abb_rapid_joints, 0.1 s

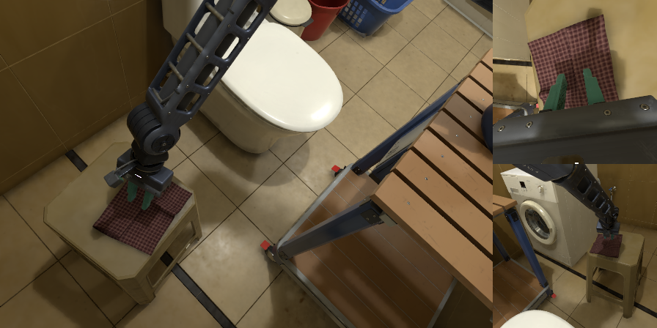R joints -17 80 42 87 -51 23 -32, 653 546 561, -14 38 -91, 96 27 -3, 28. Camera 426 635 1330, 14 -41 -90, -71 -68 20
MoveAbsJ [-16.7,79.7,42.0,86.6,-50.7,22.5,-32.4], vmax, fine, tool0;
g_MoveTo 28.2;

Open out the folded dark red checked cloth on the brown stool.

g_MoveTo 33.2;
